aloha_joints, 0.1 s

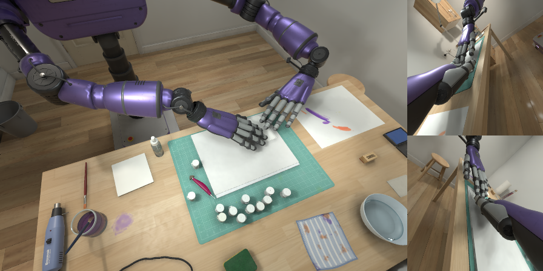R joints 78 -17 -92 55 55 -37 14, 773 428 705, 21 11 -97, 39 90 19, 53, tips 97 182 130, 46 252 168, 7 270 176, -31 254 171, -69 210 155. L joints 39 69 -35 61 126 -72 -95, 720 775 699, 20 -16 -97, -41 88 -23, 51, tips 98 -182 130, 46 -251 170, 8 -268 178, -31 -254 170, -69 -214 149. Torso joints 354. Camera 1175 149 1507, -50 19 -84, 35 93 1
[0.682, 1.198, -0.606, 1.066, 2.201, -1.264, -1.662, 0.31, 0.098, -0.182, 0.130, 0.046, -0.251, 0.170, 0.008, -0.268, 0.178, -0.031, -0.254, 0.170, -0.069, -0.214, 0.149, 1.362, -0.289, -1.602, 0.953, 0.954, -0.640, 0.248, 0.32, 0.097, 0.182, 0.130, 0.046, 0.252, 0.168, 0.007, 0.270, 0.176, -0.031, 0.254, 0.171, -0.069, 0.210, 0.155, 0.354]

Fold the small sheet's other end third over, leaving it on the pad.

[0.689, 1.205, -0.612, 1.079, 2.182, -1.263, -1.648, 0.29, 0.097, -0.182, 0.130, 0.046, -0.250, 0.171, 0.008, -0.265, 0.182, -0.031, -0.253, 0.171, -0.069, -0.214, 0.149, 1.374, -0.312, -1.603, 0.920, 0.992, -0.678, 0.217, 0.29, 0.097, 0.182, 0.130, 0.047, 0.249, 0.171, 0.007, 0.264, 0.183, -0.031, 0.254, 0.171, -0.070, 0.215, 0.149, 0.353]
